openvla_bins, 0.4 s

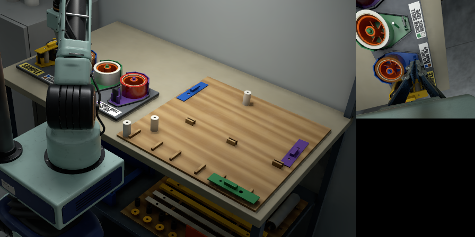R -400 -212 1777, -10 83 55, -61 39 -69, 3. Base. Camera 954, 7 -82 -57

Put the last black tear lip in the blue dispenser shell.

127 128 128 129 130 125 0 128 128 128
